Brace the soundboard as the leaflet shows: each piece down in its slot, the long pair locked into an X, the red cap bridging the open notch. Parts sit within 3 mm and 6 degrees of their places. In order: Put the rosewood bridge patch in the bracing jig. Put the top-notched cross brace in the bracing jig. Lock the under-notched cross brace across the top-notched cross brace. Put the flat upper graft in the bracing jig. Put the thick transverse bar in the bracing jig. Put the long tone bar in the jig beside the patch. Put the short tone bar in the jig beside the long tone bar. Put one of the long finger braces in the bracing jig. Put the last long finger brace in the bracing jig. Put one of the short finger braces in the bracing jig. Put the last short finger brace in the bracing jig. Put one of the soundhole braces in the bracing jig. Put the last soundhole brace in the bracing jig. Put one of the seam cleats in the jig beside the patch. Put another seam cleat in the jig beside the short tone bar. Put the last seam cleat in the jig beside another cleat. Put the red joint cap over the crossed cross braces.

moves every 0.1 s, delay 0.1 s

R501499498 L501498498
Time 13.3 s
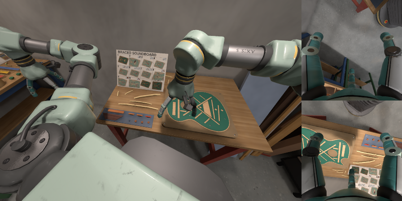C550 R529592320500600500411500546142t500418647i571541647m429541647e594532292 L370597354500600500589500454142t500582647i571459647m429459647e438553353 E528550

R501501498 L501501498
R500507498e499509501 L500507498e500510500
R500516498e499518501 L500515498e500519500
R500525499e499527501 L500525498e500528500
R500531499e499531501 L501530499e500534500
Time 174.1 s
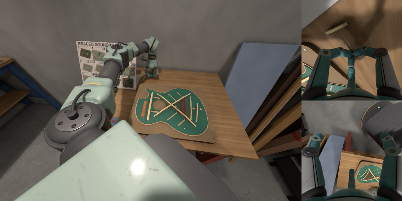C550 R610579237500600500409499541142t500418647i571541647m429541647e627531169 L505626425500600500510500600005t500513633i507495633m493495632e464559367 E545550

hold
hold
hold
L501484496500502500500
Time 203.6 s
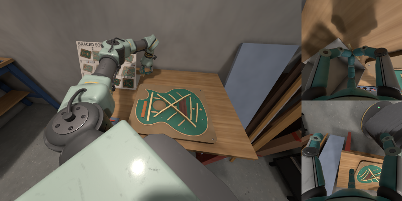C550 R610580237500600500409499541142t500418647i571541647m429541647e628532169 L490620425475597505594526479005t500513633i507494633m493494634e460554367 E545550

L560482449493475495500
L566491444492473494500
L566495441492472493500
L564497440493472492500
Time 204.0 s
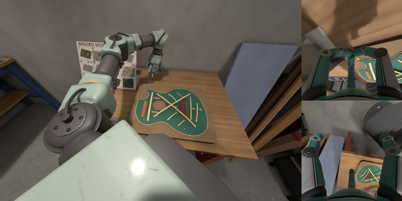C550 R610580237500600500409499541142t500418647i571541647m429541647e627532169 L507613411480598493598520501005t500513633i507494633m493494634e466550368 E545550

Re501500501 L562499440494472492500e516520500
L562501442495472491500
L564503443495472491500
L563505445496473491500
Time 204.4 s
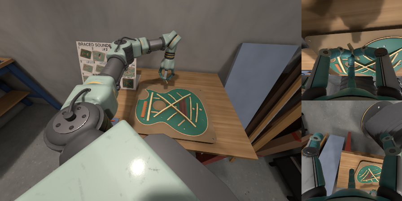C550 R610580237500600500409499541142t500418647i571541647m429541647e627532169 L529613391493598483594512531005t500513633i507494633m493494633e471556368 E545550

L551514455497478493500
L535523468498485495500
L518524482
L507518491
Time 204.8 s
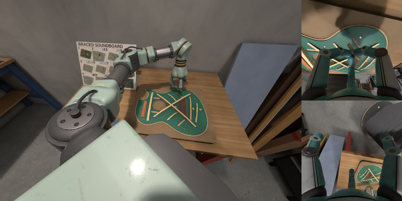C550 R610580237499600500409499541142t500418647i571541647m429541647e627532169 L548618376506598479584506554005t500513634i507494633m493494633e476565367 E545550

L501511497
L499507499500499499500
hold
L499501499
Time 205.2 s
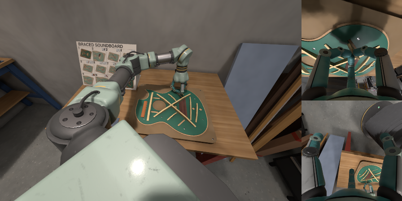C550 R610580237500600500409499541142t500418647i571541647m429541647e627532169 L550623373508597479582506557005t500513634i507494633m493494633e477569366 E545550

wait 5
L499499500
hold
hold
hold
L499499500498502503500
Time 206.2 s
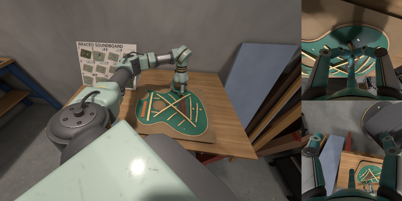C550 R610580237500600500409499541142t500418647i571541647m429541647e627532169 L550624374508597479582505557005t500513634i507494633m493494633e477569366 E545550

L500499500496503506500
L501499499494503509500
L502498499494503509500
L501500499496502507500
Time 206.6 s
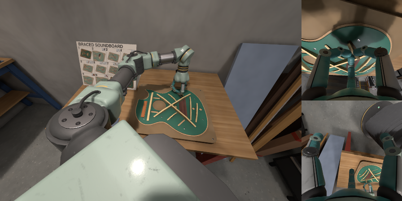C550 R610580237500600500409499541142t500418647i571541647m429541647e627532169 L550624374501597474583514554005t500513634i507494633m493494633e481568365 E545550

L500502499
L499504499499501502500
L498504499
L499503500
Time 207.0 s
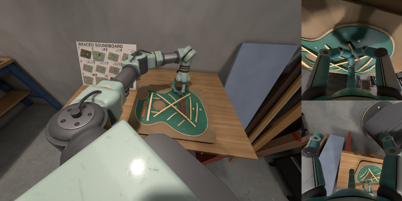C550 R610580237500600500409499541142t500418647i571541647m429541647e627532169 L550625373496596471583519552005t500513634i507494633m493494633e486566365 E545550

L501502500
L502501501501500499500
L501501500502499498500
L499501500502499497500
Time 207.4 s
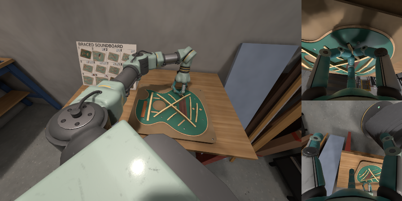C550 R610580237500600500409499541142t500418647i571541647m429541647e627532169 L551626374496596471583519552004t500513634i507495633m494495633e487567364 E545550

L497501500503499496500
L496500501503499496500
L496500502503499497500
L497500500506499500500
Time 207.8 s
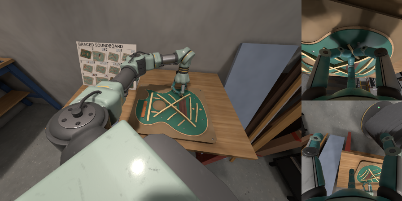C550 R610580237500600500409499541142t500418647i571541647m429541647e627532169 L551626374500597474583514554004t500513634i507495633m494495633e484568365 E545550

L498501499509499503500
L499502498512500506500
L500502497512500507500
L499501498509500506500
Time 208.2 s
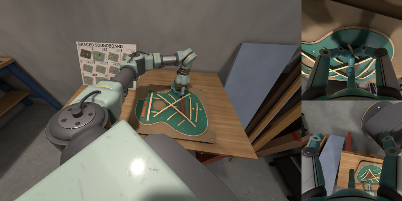C550 R610580237499600500409499541142t500418647i571541647m429541647e627532169 L551627374497599484582512556004t500513634i506495633m494495633e483568365 E545550

hold
hold
hold
Lt500495497
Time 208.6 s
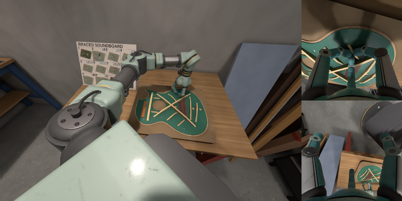C550 R610580237499600500409499541142t500418647i571541647m429541647e627532169 L551627374493599490582511557004t500513634i507495633m494495633e485567365 E545550

hold
Lt500498499i499502499m502502499
L497500501t500500501i500501500m501500500
Lt500502500i501499500m499499500
Lt500503500i503498500m497498500
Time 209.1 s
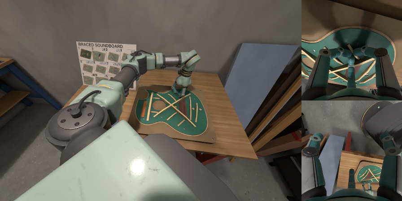C550 R610580237499600500409499541142t500418647i571541647m429541647e627532169 L550627374493599490582512556004t500513634i507494633m493495633e485566365 E545550

Lt500505500i504498500m496498500
L499497500i505497500m494497500
L499494499t500500499i504499500m495498499
L499490499
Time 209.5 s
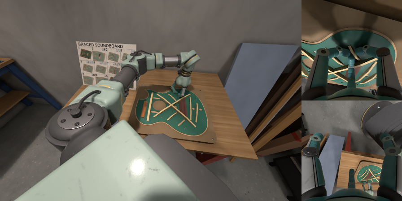C550 R610580237500600500409499541142t500418647i571541647m429541647e627532169 L550628374492599490582512556013t500518634i511492633m490492633e485567365 E545550

L497481498500499500500m499500500
L493469498500497500500i501500500
L477464499501490499500m500501500e477487505
L453468501501479499500
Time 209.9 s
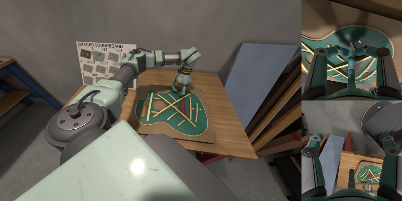C550 R610580237499600500409499541142t500418647i571541647m429541647e627532169 L549622374493599490581512557016t500516633i513492633m487491633e484563366 E545550

L431479503501470499500
L418490504501465500500
L415497504501463500500
L417499504501463500500
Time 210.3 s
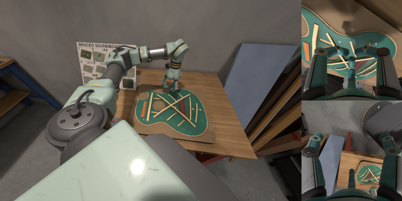C550 R610581237499600501409499541142t500418647i571541647m429541647e627532169 L531615375497599490561510578016t500516633i513492633m486492633e463563367 E545550

L419499503501463500500
L419497503501463501500
L417495503501463501500
L414495503502463501500
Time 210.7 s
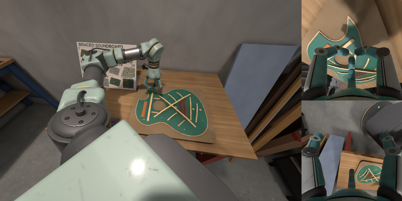C550 R610581237500600500409499541142t500418647i571541647m429541647e628532169 L504615376501600491523508597016t500516633i513492633m486492633e435563361 E545550

L414496501502463501500
L416497500501463501500
L418497500501463501500e444470454
L419498501501463501500e450472452
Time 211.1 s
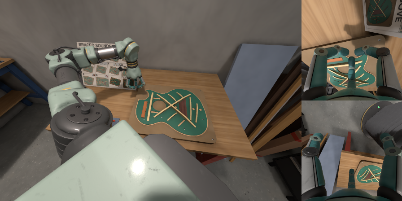C550 R610581237500600500409499541142t500418647i571541647m429541647e628532169 L476614378503600494480507598016t500516633i513492633m486492633e411556348 E545550

L418498501501463501500
L417498500501463502500
L415499500501463502500
L414499500501463502500
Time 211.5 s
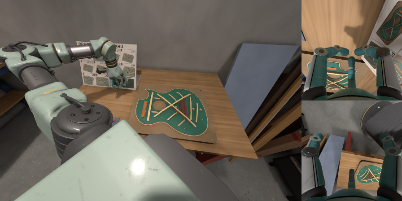C550 R610580237500600500409499541142t500418647i571541647m429541647e628532170 L448614378504600497441505580016t500516633i513492633m486492633e395545331 E545550

L414499501501463502500e479488462
L418499501501463502500e483493467
L420499503500463502500e488496475
L421499506500463502500e492499483
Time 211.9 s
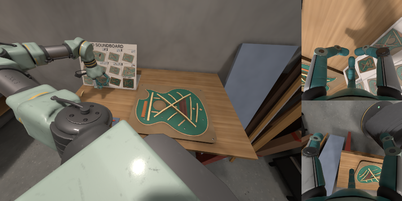C550 R610580237500600500409499541142t500418647i571541647m429541647e628532170 L420614379503600499412503548016t500516633i513492633m486492633e387540318 E545550

L420500508500463502500e496500492
L420501508500463502500e498504497
L430509505500467502500e500507503
L448523501500476502500e500514504
